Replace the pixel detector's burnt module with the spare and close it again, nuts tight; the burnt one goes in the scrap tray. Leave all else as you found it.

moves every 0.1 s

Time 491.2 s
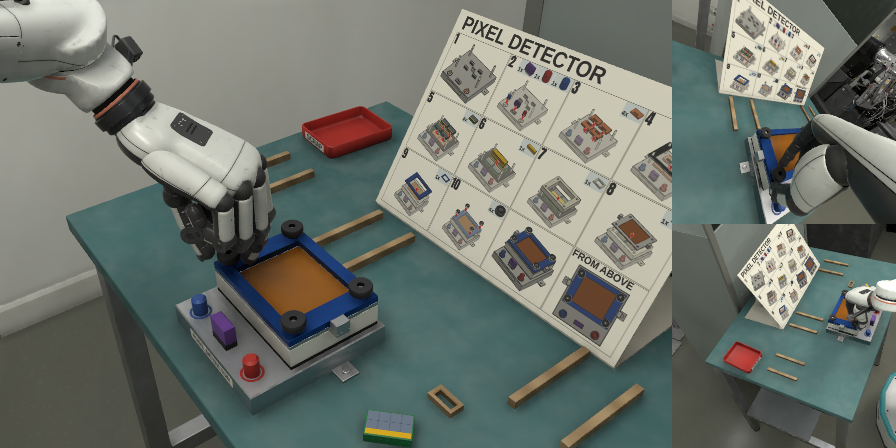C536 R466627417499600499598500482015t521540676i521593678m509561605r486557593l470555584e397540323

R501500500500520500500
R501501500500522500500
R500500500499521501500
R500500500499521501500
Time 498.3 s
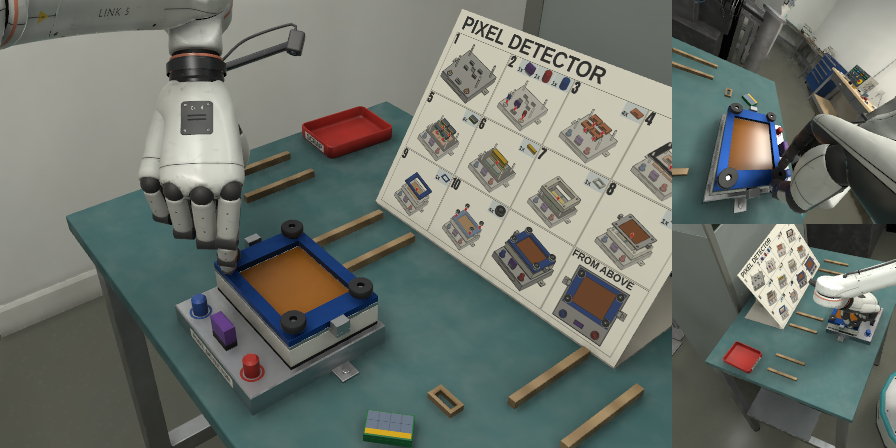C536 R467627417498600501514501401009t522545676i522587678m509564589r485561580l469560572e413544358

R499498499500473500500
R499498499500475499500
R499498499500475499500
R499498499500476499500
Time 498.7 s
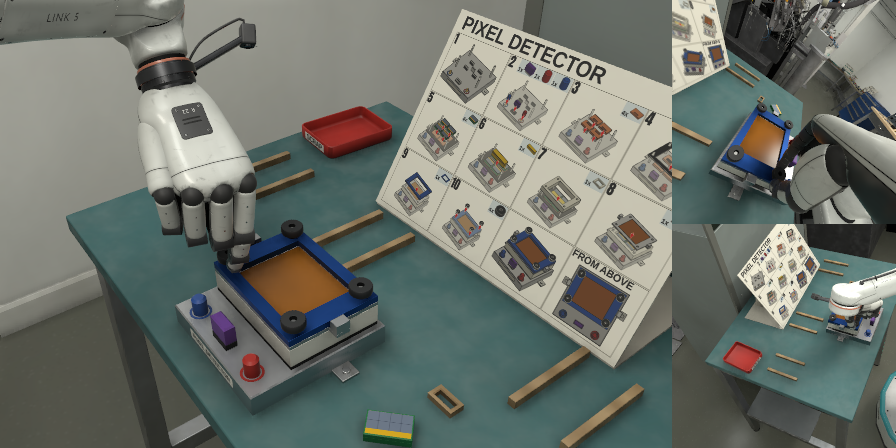C536 R467627417498600499552500414009t523545676i522587678m509564589r485561580l469560572e407542349

R500499499501477500500t498508498r500501499
R500499499501478500500
R499498499501478499500
R499498499500478499500
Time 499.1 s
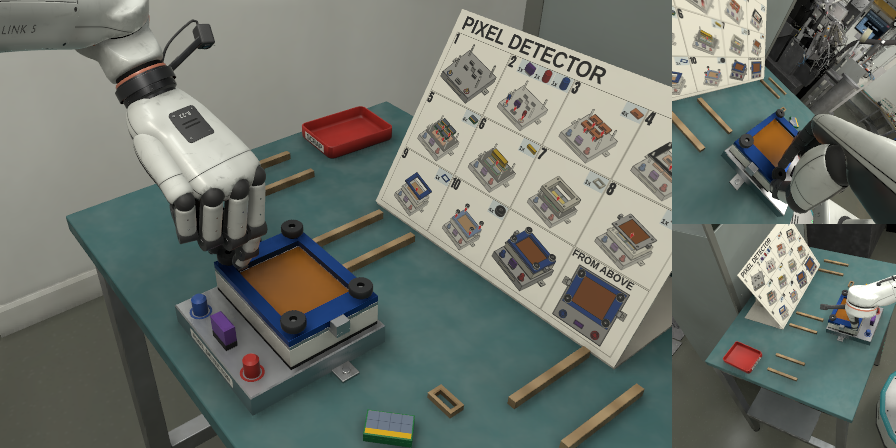C536 R467627417498600499578500437009t522545676i522587678m509564589r486561579l469560572e403540340

R499498499500478500500
R500498499501479500500
R500499499501480500500
R500499499501480500500
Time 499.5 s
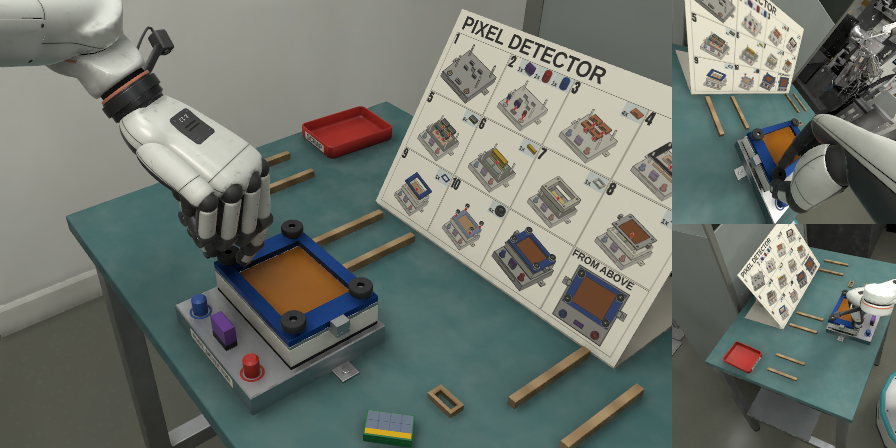C536 R467627417499600497594500466009t521545676i522587678m509564589r486561579l469560572e400540330

R500498499501480500500
R499498498501480500500
R500499498501480500500
R500499499502480500500
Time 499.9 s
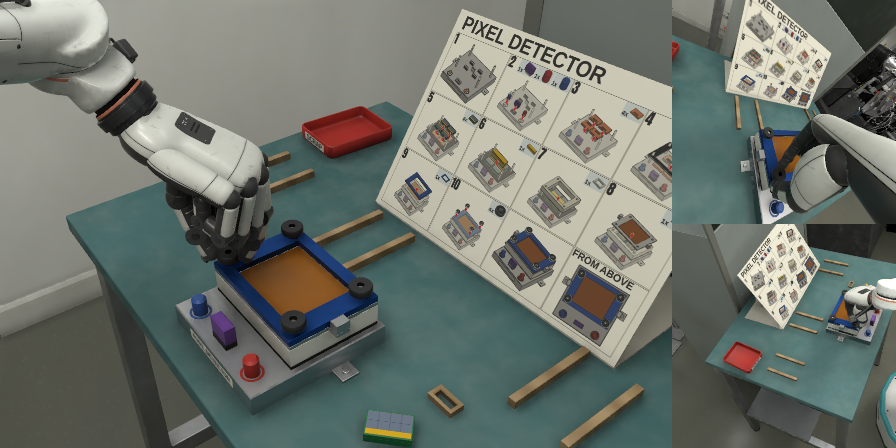C536 R467627417499600497600501497009t521545676i522587678m509564589r486561579l469560572e396541321

R499498499502480500500
R500499498501481500500
R500499499501481500500
R500498499501480500500
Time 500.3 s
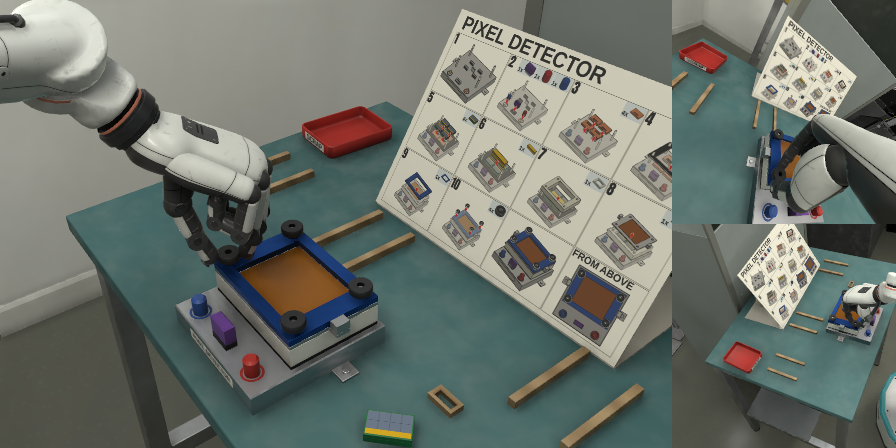C536 R467627417500600497596501527009t521545676i522587678m509564589r486561579l469560572e391542314

R500499498501481500500
R500499499501488500500
R500499499501495500500
hold
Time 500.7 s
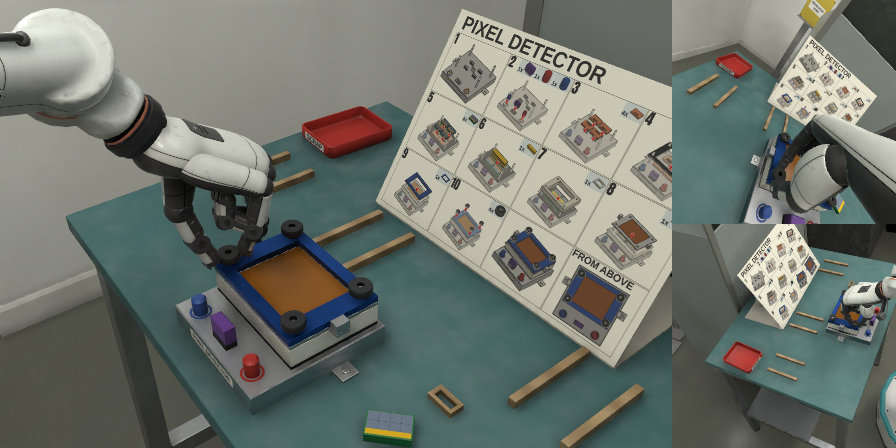C536 R466627417501600497589501545009t521545676i522587678m509564589r486561579l469560572e388543311

hold
R500499500500500500500
hold
R500498499
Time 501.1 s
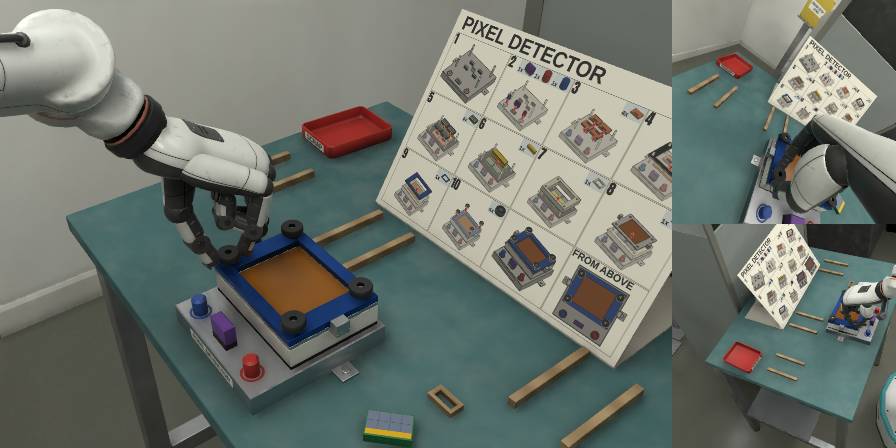C536 R466627417501600497589501546009t521545676i522587678m509564589r486561579l469560572e388543311

hold
R500500499
hold
hold
R500499500
hold
hold
hold
hold
hold
Rt501509498
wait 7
Rt501506498i501493498
Rt500501500i500498500
Rt500499500i500501500
Rt500499500i500501500
Rt500498500i500502500
Rt500498500i500502500
Rt500497500i499503500
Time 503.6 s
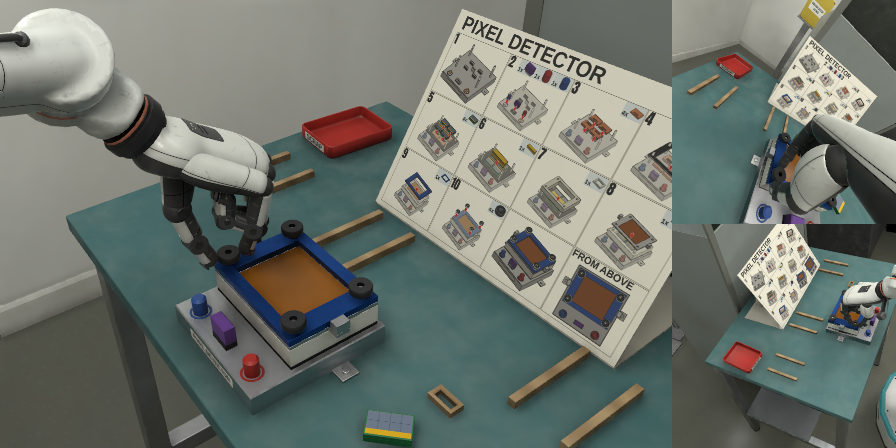C536 R466627417501600497589501546013t521542677i522590679m509564589r486561579l469560572e388543311

Rt500498500i499503500m500497504r500498505l501498505
Ri499502499m500499505l500498504
Rm500499511r500497509l501497508
Rm500501507r500499506l500499505
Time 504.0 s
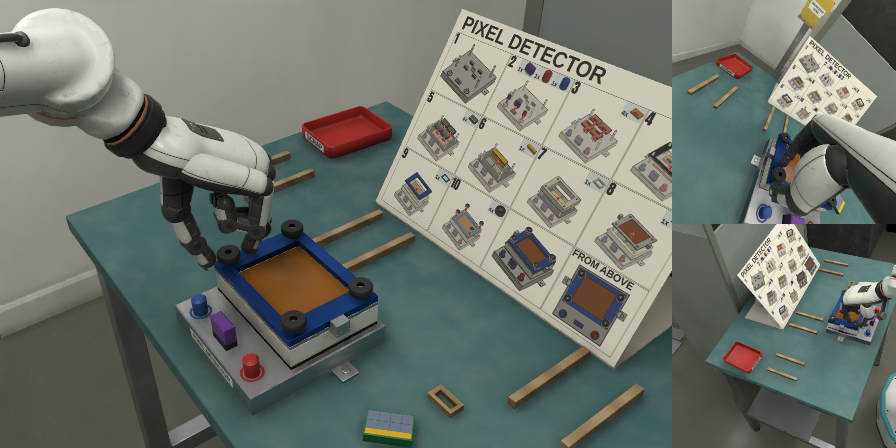C536 R466627417501600497589501546016t521540677i521593678m509562593r486559584l469558576e388543311

Rm500500504r500500505l500500504
Rm499500503r500500503l500500502
Rr500500503l501500502
Rm500500503l501500502
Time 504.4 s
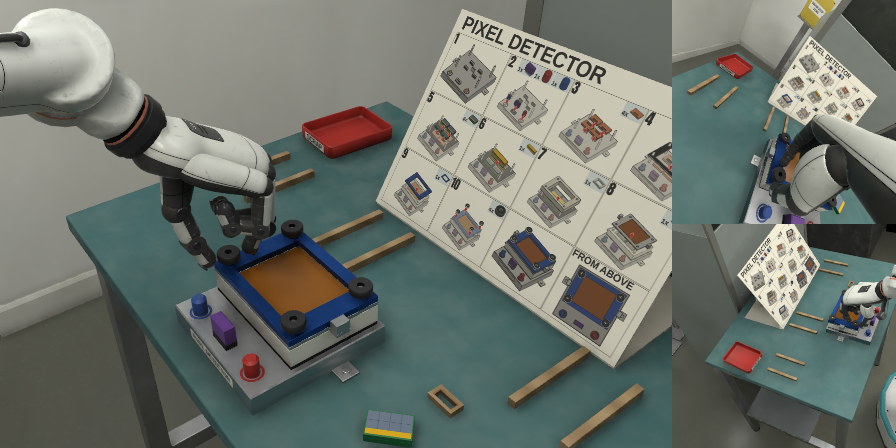C536 R466627417501600497589501546016t521540677i521594678m509562601r486558592l469556582e388543311

Rm500500503r500499502l501500502
Rm500500503l500499502
Rm500500503l500499501
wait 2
R500500499500503500500
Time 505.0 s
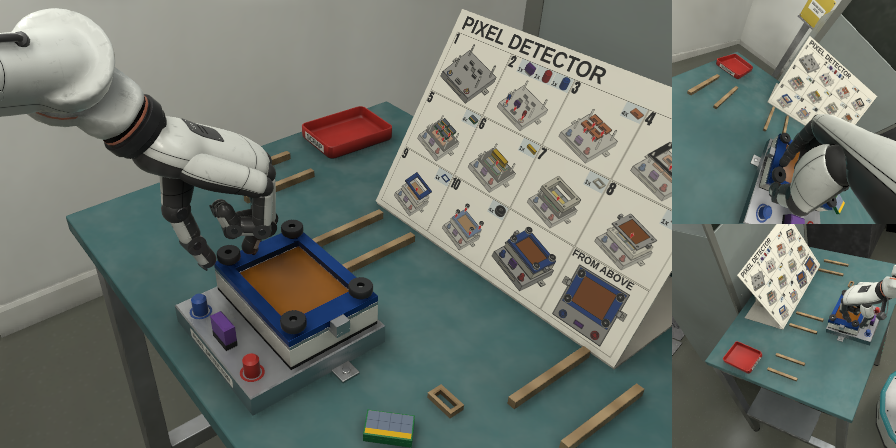C536 R466627417501600497589501545016t521540677i521594678m509561605r486557594l469555584e388543311

R500500499500510500500
R500500500500517500500
R500500500500520500500
R500500500500520500500
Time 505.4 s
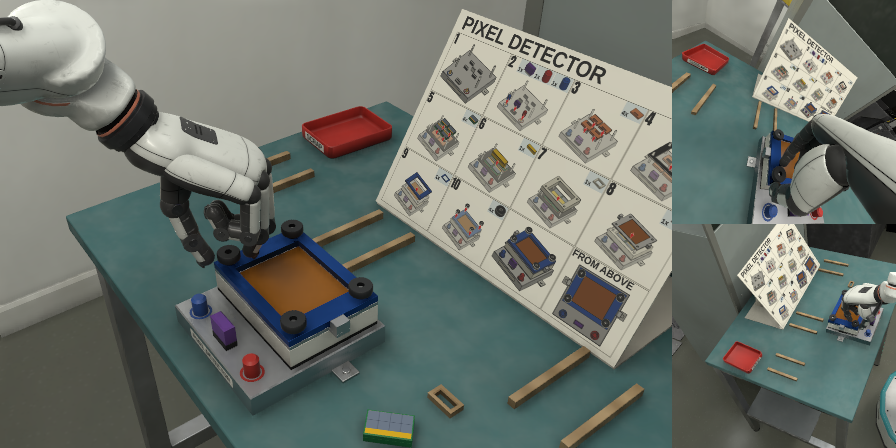C536 R466627417500600498598501521016t521540677i521594678m509561605r486557594l469555584e391542314

R501500500499520500500
R500500500499520500500
R500500501499520500500
R500500500499520501500
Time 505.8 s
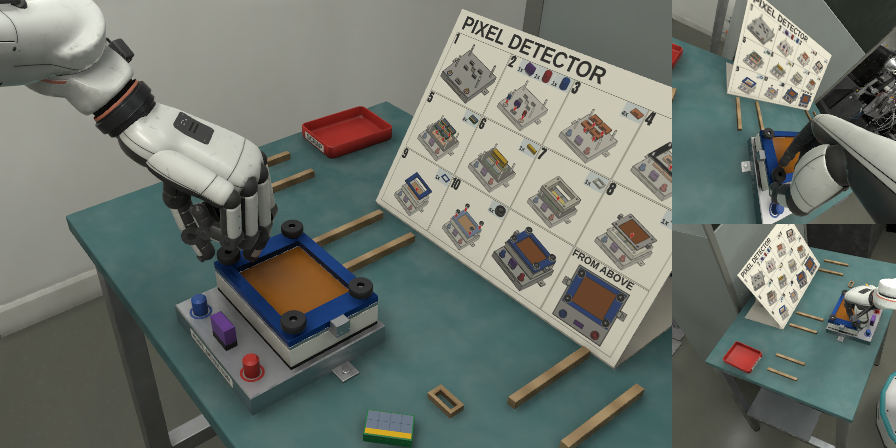C536 R467627417500600498600500494016t521540677i521594678m509561605r486557594l469555584e396541321

R500501500499520501500
R501500500499520500500
R500500500499520500500
R500500500500521500500
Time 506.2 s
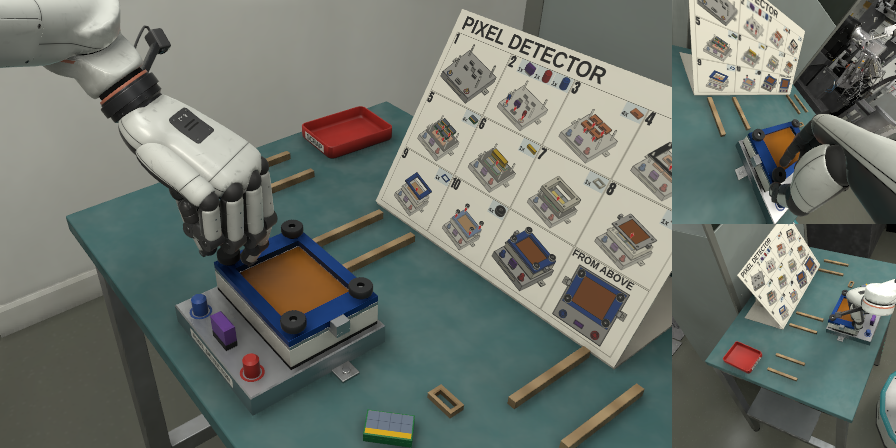C536 R467627417499600499592500460016t521540677i521594678m509561605r486557594l469555584e400540330

R500501499500521501500
R500500499499521501500
R500500500499522501500
R500500500499523500500
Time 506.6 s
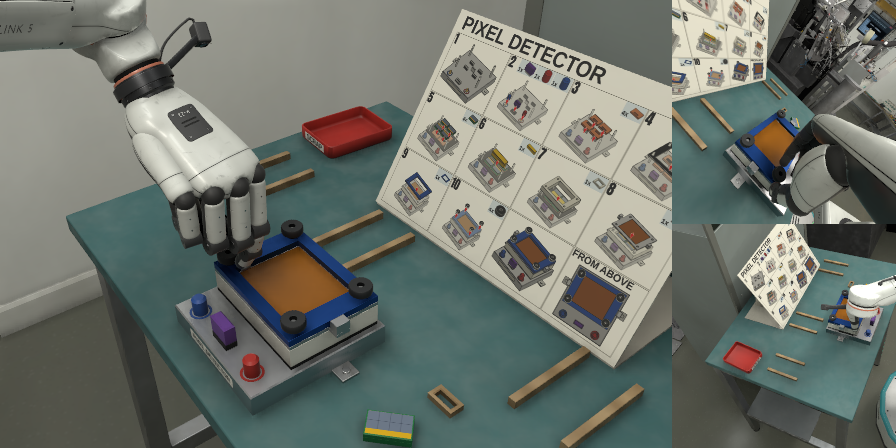C536 R467627417498600499576501435016t521540677i521594678m509561605r486557594l469555584e403540341

R501501499499523500500
R501500499500523501500
R501500499500524501500
R500500499500525501500
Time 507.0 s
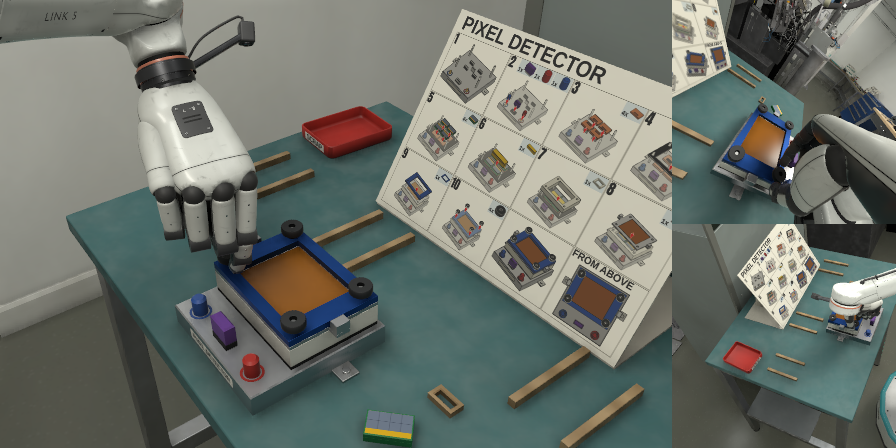C536 R467627417498600500544501410016t521540677i521594678m509561605r486557594l469555584e408542350

R500501499500525501500
R500500498500526501500
R500500498500527500500
R500500499500528500500
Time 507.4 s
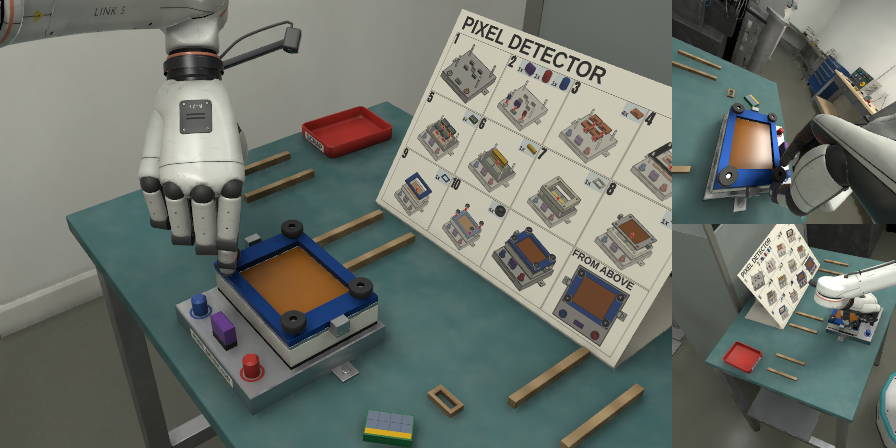C536 R467627417499600501505501400016t521540677i521594678m509561605r486557594l469555584e413545358

R501500499500529501500
R501500499500529501500
R500500499500530501500
R500500498500530501500
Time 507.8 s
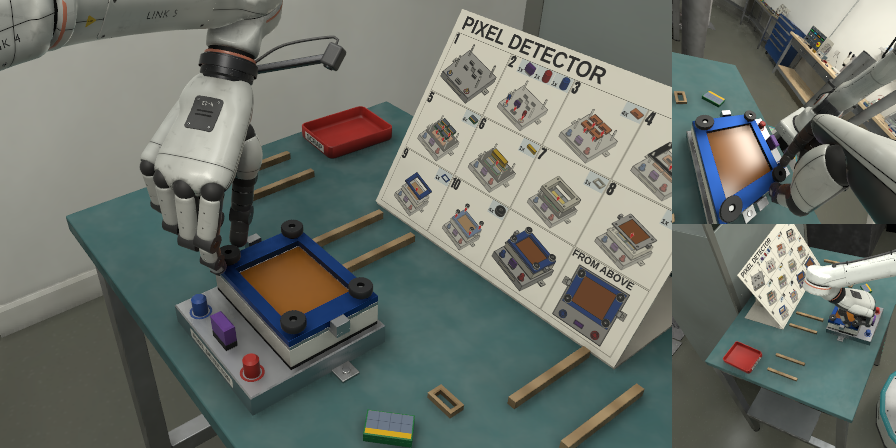C536 R467627417499600501460501408016t521540677i521594678m509561605r486557594l469555584e419547363

R500500498501530501500
R500499498501529500500
R500499498501526500500
R500499498501524501500
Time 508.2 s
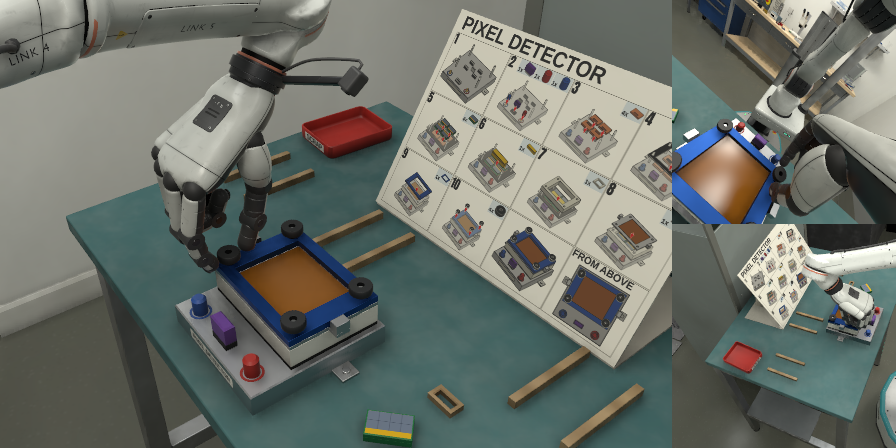C536 R467627416500600502425501434016t521540677i521594678m509561605r486557594l469555584e424548362

R500499498501523501500
R499499499501521500500
R499499499501513500500
R500499499501504500500
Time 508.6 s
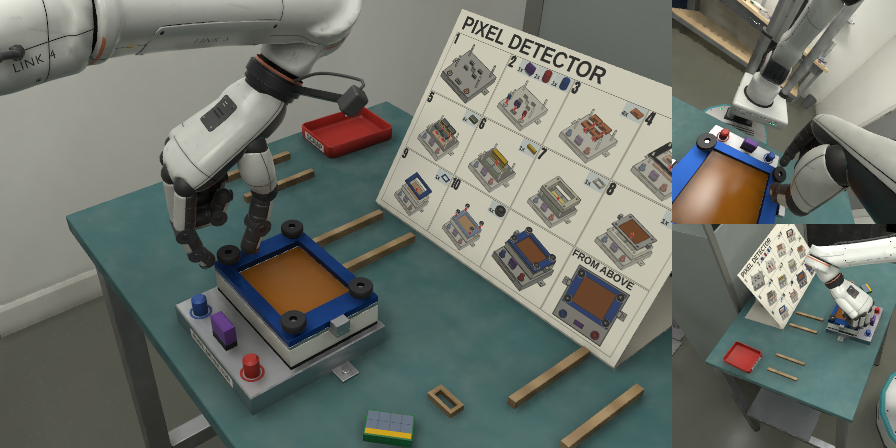C536 R466627416500600502411501455016t521540677i521594678m509561605r486557594l469555584e425548360

hold
hold
R499500498
hold
R499499499
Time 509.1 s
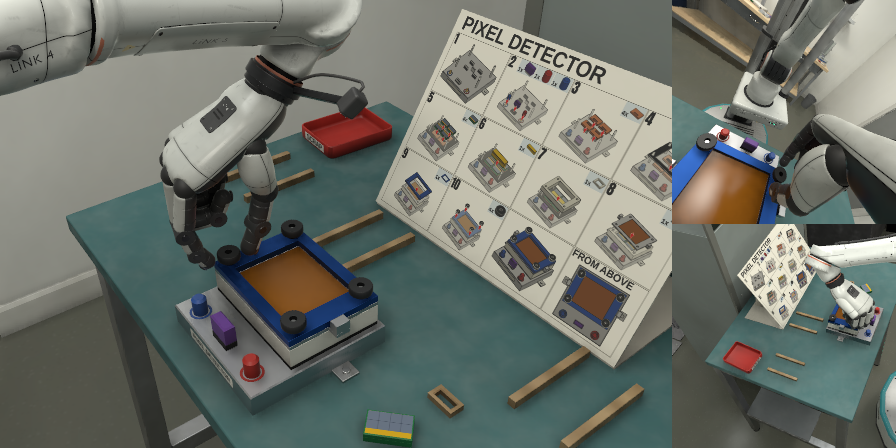C536 R466627416500600502411501454016t521540677i521594678m509561605r486557594l469555584e425548360

hold
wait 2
Rt500505500i500496500
hold
Rt500505500i500496500
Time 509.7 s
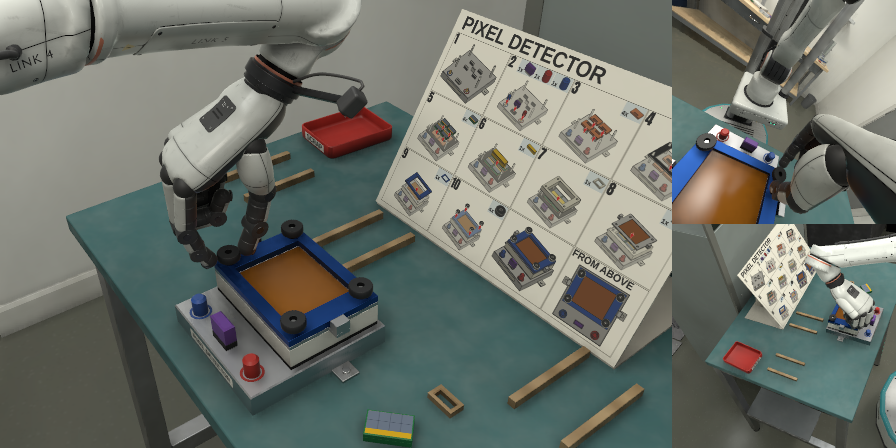C536 R466627416500600502411501454011t521543677i522590678m509561605r486557594l469555584e425548360

Rt501500500i500496500
Rt500499500i500496500
Rt500501500i500499500
Rt501506499i501497499m500500499r500500499
Rt501510498i501493498m500500496r500501496l501501497
Rt501511497i501491497m500499495r500500496l501501496
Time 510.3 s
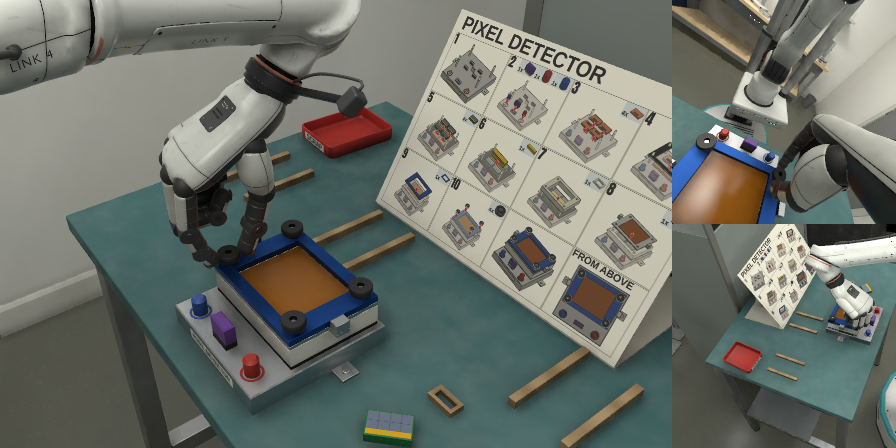C536 R466627416500600502411501454009t521544677i522588678m509562604r486557592l470556583e425548360

Rm500500495r500500496
Rt501511497i501491497m500500495r500500496l501501497
Rm500500495r500501496l501501497
Rm500500496r500501496l500501497
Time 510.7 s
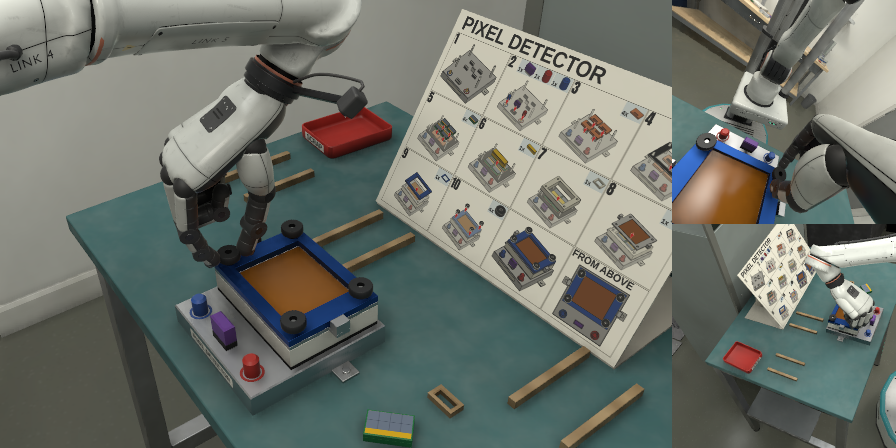C536 R466627416500600502411501454008t521545677i522587678m509562598r486557587l470557579e425548360

Rm500500496r500501496l500500497
Rm500500496r500501496l500501497
Rm500500496r500501496l500501497
Rm500501497l500501497
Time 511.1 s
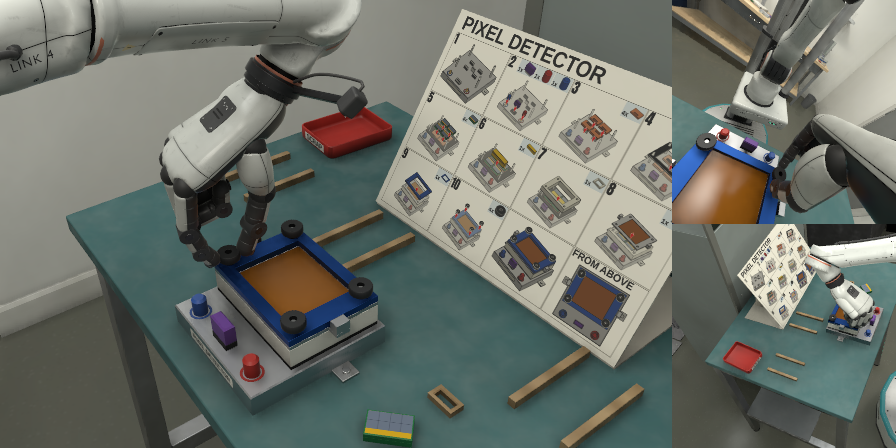C536 R466627416500600502411501454008t521545677i522587678m510562592r486559582l470559574e425548360

Rm499501497r499502498l500501498
hold
Rm500501499r499502499
hold
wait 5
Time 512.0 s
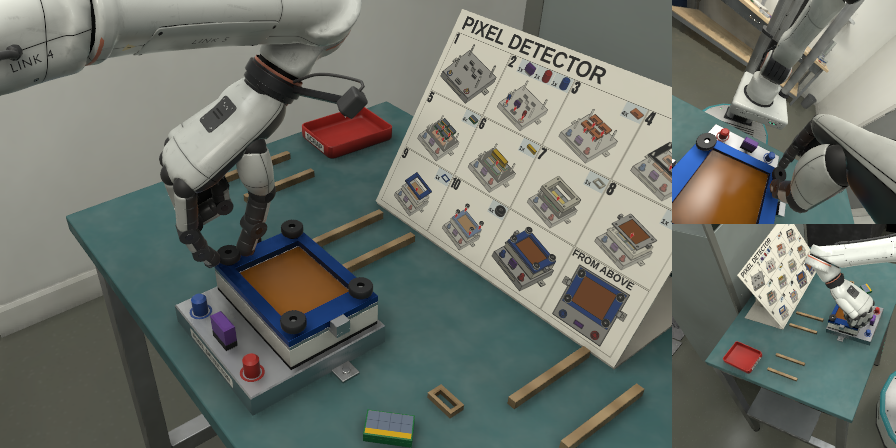C536 R466627416500600502411501454009t521545677i522587677m510563589r485561580l469560572e425548360

R500499499500495500500
R500499499500486500500
R500499499500478500500
R499499499500476500500
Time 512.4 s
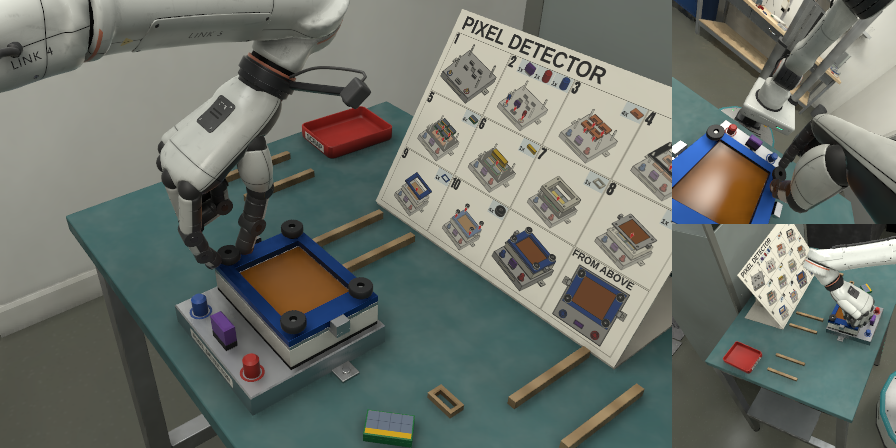C536 R467627416499600503422501438009t521545676i522588678m510563589r485561580l469560572e425548361

R499499499500476500500
R499499499499472500500
R499500499499466499500
R499499499499463499500
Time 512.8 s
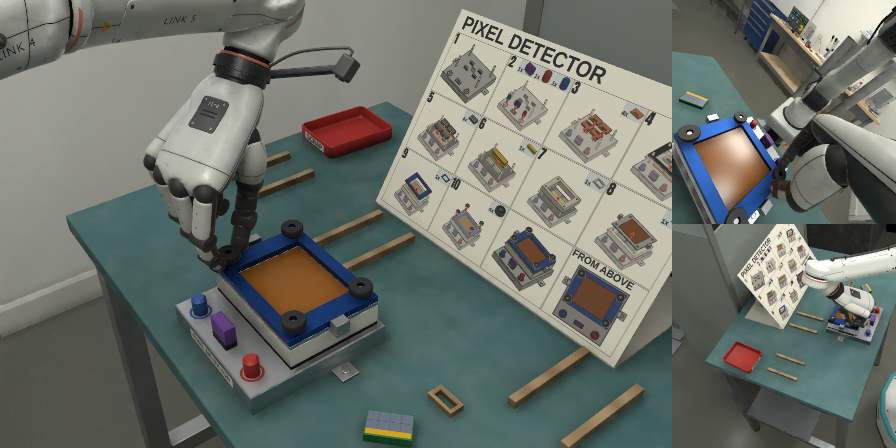C536 R467627417498600503449501414009t522545676i522588678m510563589r485561580l469560572e421548363

R500499499499464499500
R500500499499466499500
R500499499500468500500
R500499499500470500500
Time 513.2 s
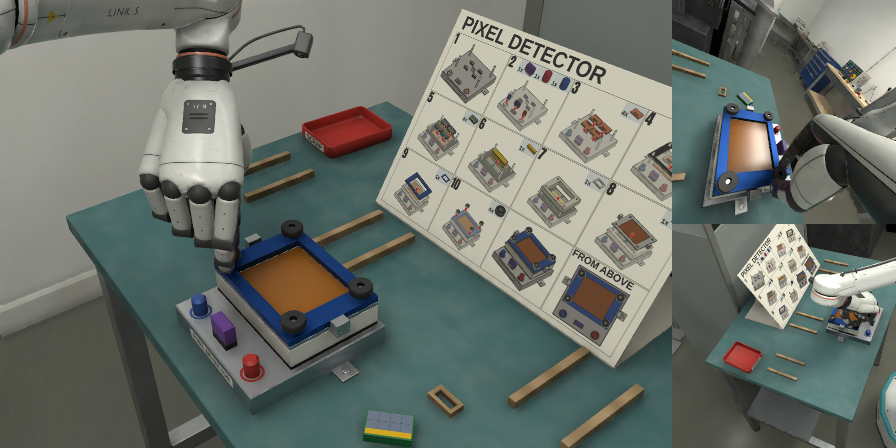C536 R467627417497600501507501400009t522545676i522588677m510563589r485561580l469560572e414545359

R499499499500472499500
R499499499500474499500
R500499499500475499500
R500499499500476499500
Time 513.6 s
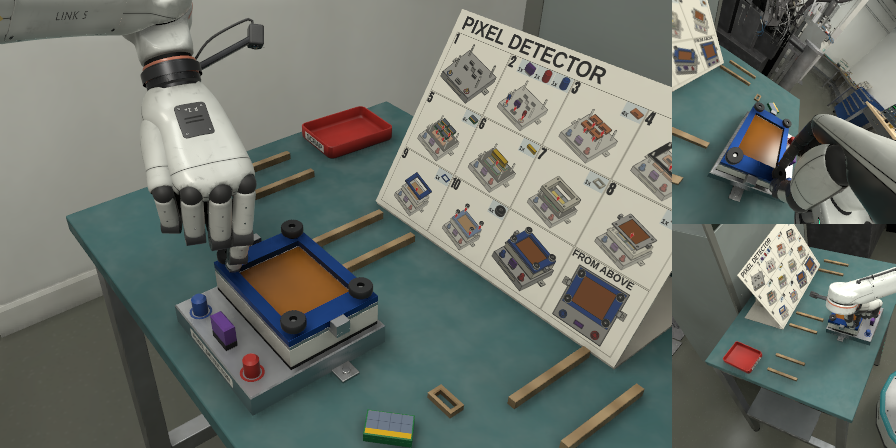C536 R467627417497600499543501410009t522545676i522588677m510563589r485561580l469560572e408542351

R500499499500477500500
R500498499501477500500
R499498499501478499500
R499499499501478499500t499510498i502490498
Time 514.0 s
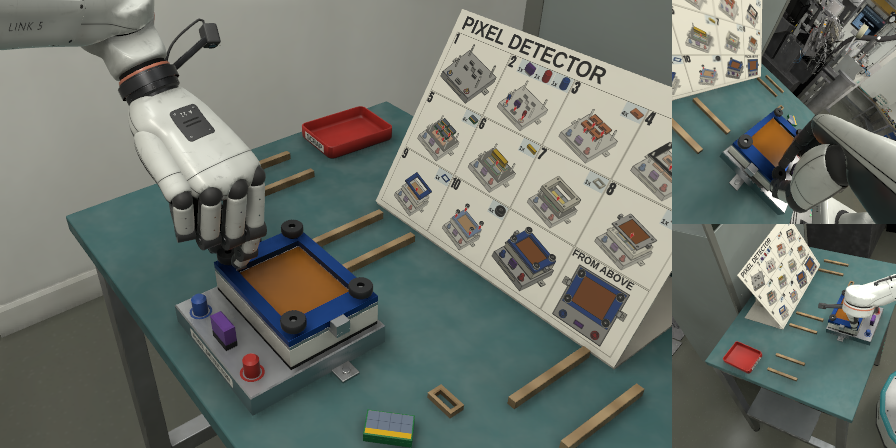C536 R467627417498600498575501434009t522546676i522588678m510563589r485561580l469560572e404540342

R500498499501479500500
R500498499501479500500
R500498499500479499500
R500498499500479499500
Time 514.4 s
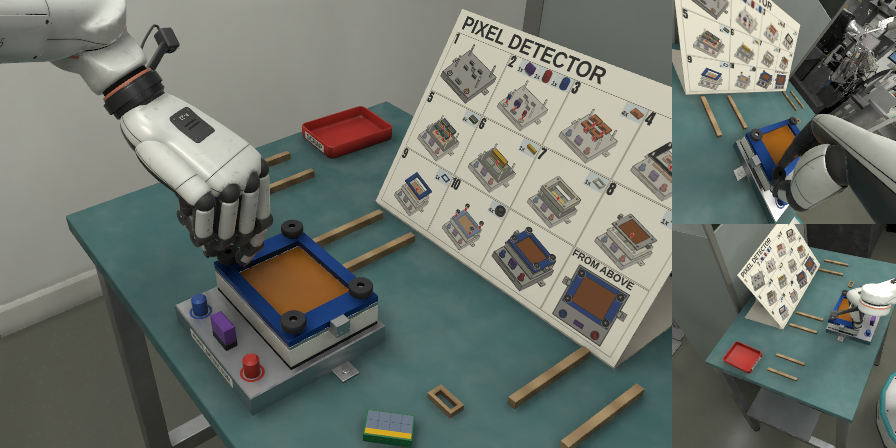C536 R467627417498600498591501458009t521546677i522588678m510563589r485561580l469560572e400540332

R500499499501480500500
R500498499501481500500
R500498499501481500500
R500498499501480500500
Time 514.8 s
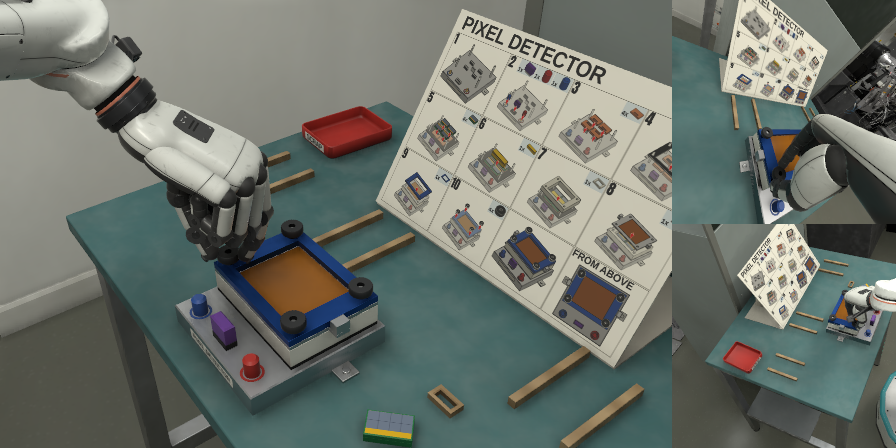C536 R466627417499600496600501492009t521546677i522588678m510563589r485561580l469560572e396540322

R500498499501480500500
R500498499501480500500
R500498499501480500500
R500498499501480500500
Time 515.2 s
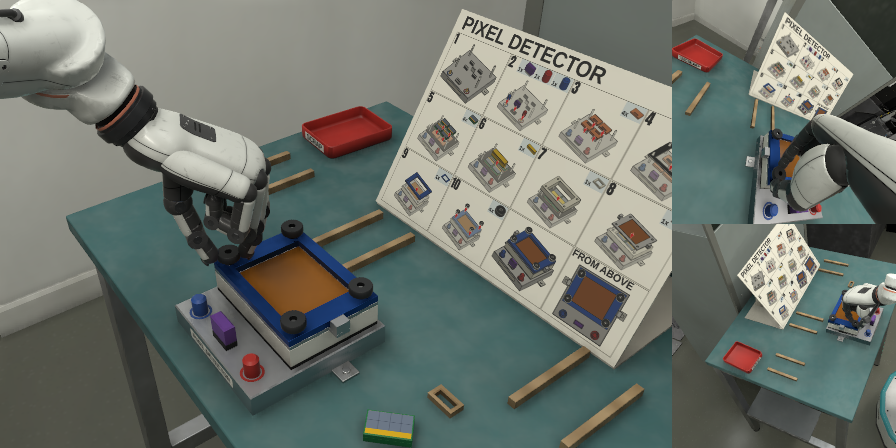C536 R466627417500600496597501523008t521546677i522588678m510563589r485561580l469560572e392542315

R500498499502481500500
R500498499502484500500
R500498499501491500500
hold
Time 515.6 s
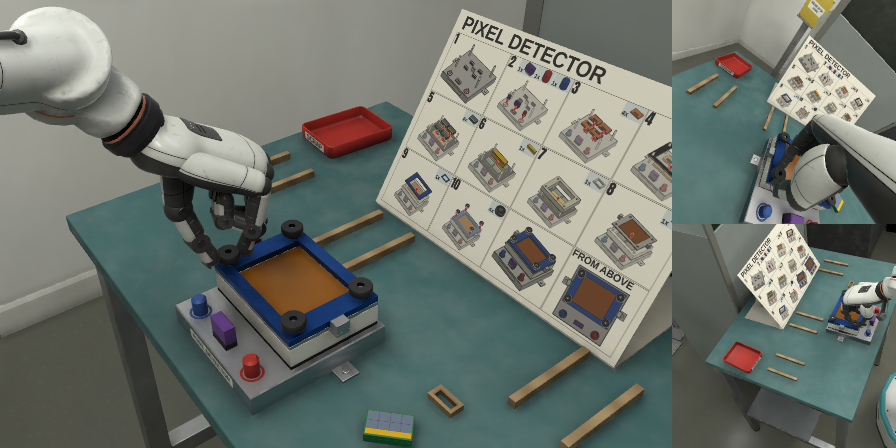C536 R466627417501600497589501546008t521546677i522588678m510563589r485561580l469560572e388543311

hold
R500500499500500500500
R500499500
hold
R500498499
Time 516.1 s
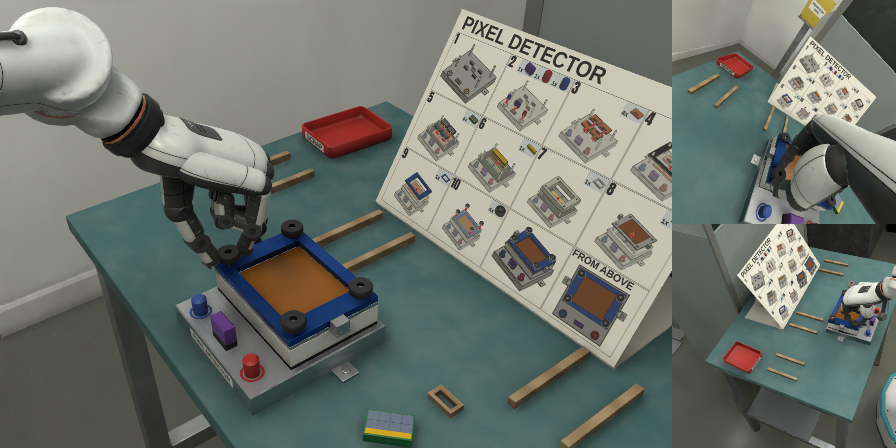C536 R466627417501600497589501546008t521546677i522588678m510563589r485561580l469560572e388543311

hold
R500500500
hold
R500499499t501509497
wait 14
Rt501506498i501493498
Rt500501500i500498500
Rt500499500i500501500
Rt500499500i500501500
Rt500498500i500502500
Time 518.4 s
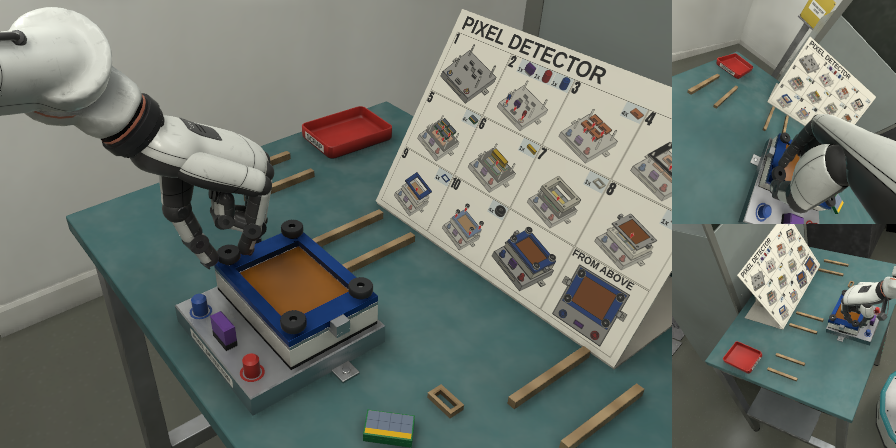C536 R466627417501600497589501546012t521544677i522591679m510564589r485561580l469560572e388543311

Rt500498500i500502500
Rt500497500i500503500
Rt500497500m500498504r500498503l501498503
Ri499501499m500498508r501496505l501497504
Rm499498510r500498508l501497508
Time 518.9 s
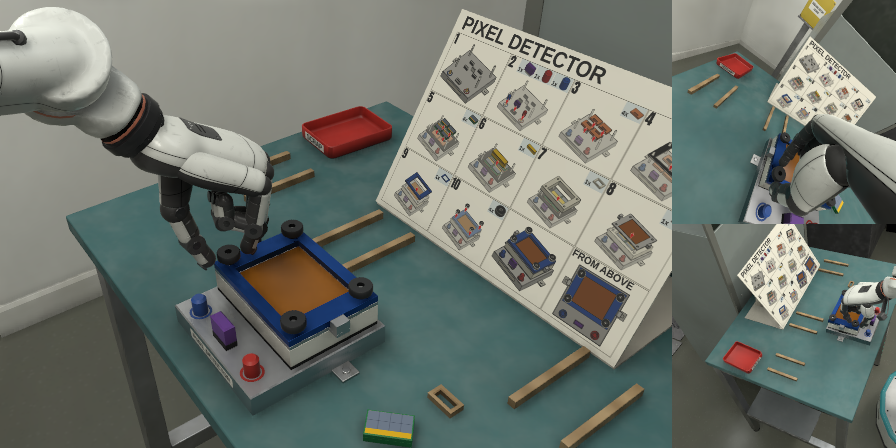C536 R466627417501600497589501546016t521540677i522593678m510562594r486558583l469557575e388543311

Rm499500509r500499506l500499505
Rm500501506l500499503
Rm500500503r500500503l500500502
Rm500500503r500500503l501500502
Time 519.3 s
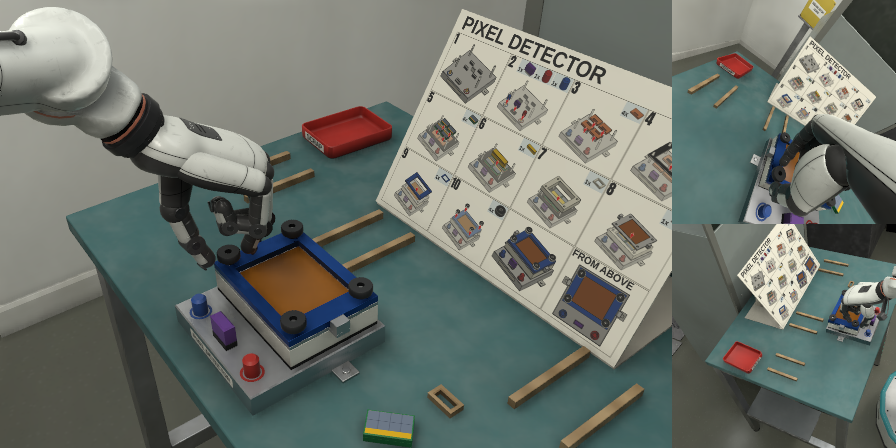C536 R466627417501600497589501546016t521540677i522594678m509561603r486557589l469556581e388543311

Rm500501503r500500503l501500502
Rr500500503l501500503
hold
hold
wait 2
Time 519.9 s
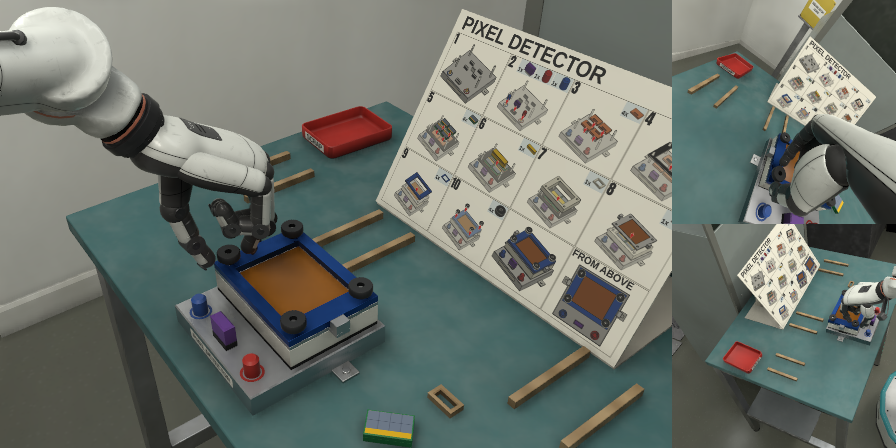C536 R466627417501600497589501546016t521540677i522594678m509562605r486557594l470556585e388543311

R501501499501500500500t501498500i499500500
R501502498502500501500
R501502498502500501500t500499500
R501502498
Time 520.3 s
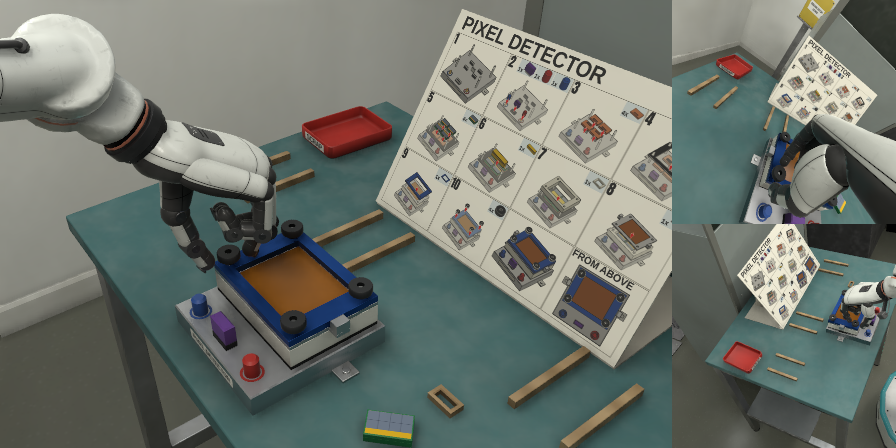C536 R466628417500600499589500546018t522539677i521594678m509562605r486557594l470556585e387543310

R500501499501500500500
Rm499500500
hold
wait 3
Rt500505500i501496500
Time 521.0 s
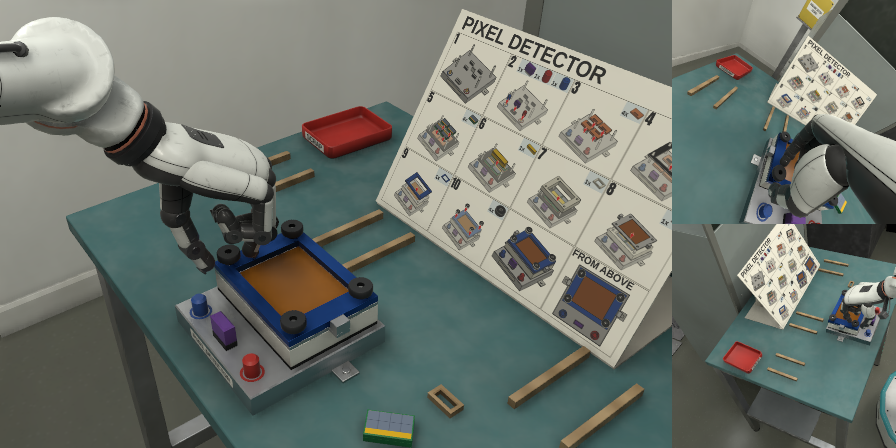C536 R466628416500600500589500546018t521539677i521594678m509562605r486557594l470556585e387544310

hold
Rt500505500i500496500
Rt500504500i500496500
Rt500504500i500496500
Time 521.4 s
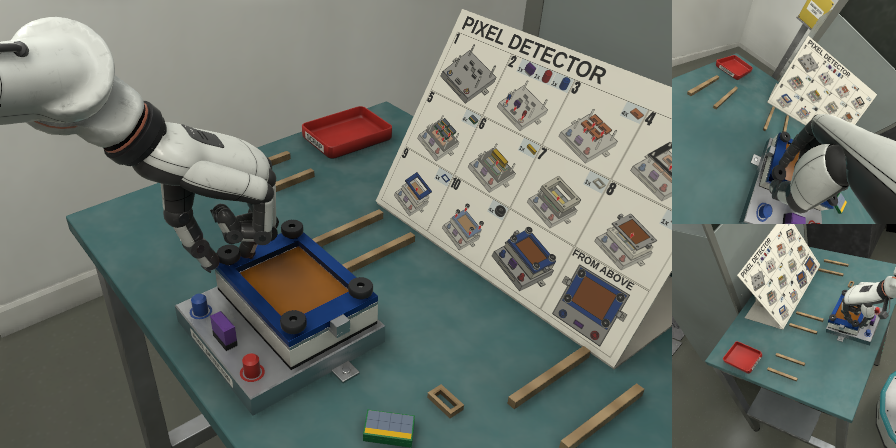C536 R466628416500600500589500546010t522545677i522589678m509562605r486557594l470556585e387544310

Rt500504500i501495500
Rt500504500i501495500
Rt500502499i500498499
Rt500506498i500493498m500500497r500500498l500500498
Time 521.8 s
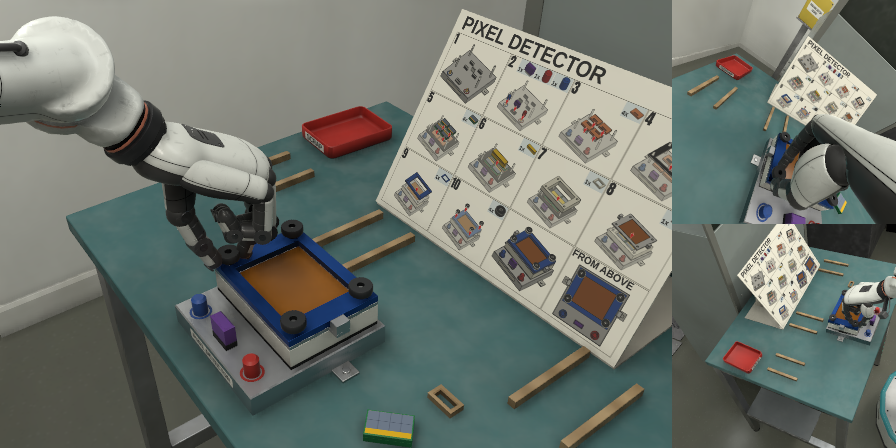C536 R466628417500600500589500546005t522548676i522586678m509562605r486557594l470556585e387544310

Rt500510497i501490497m500499495r500500496l500500496
Rr500500496l501500496
Rt501509498m500500495r500500496l501501496
Rm500500495r500500496l501501496
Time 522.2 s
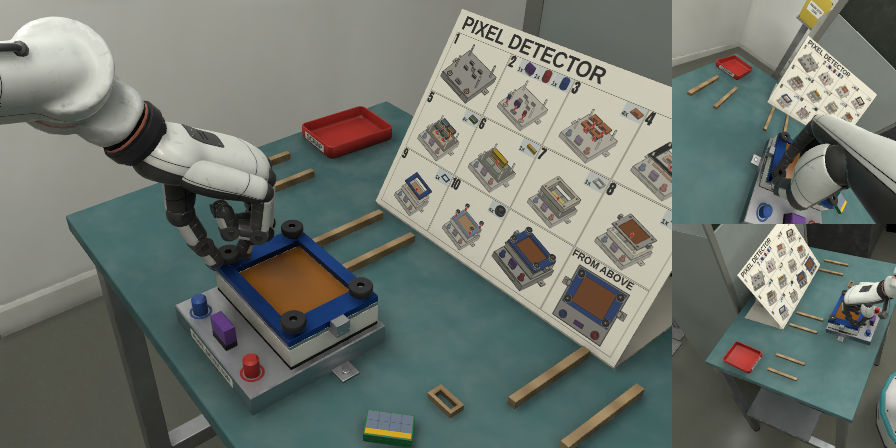C536 R466628416500600500589500546003t521549676i522585678m509562599r486557588l471557579e387544310

Rm500500496r500501496
R501499499m500500496r500501496l500500497
Ri501490497m500500496r500501496l500500497
Rm500500496r500501496l500501497
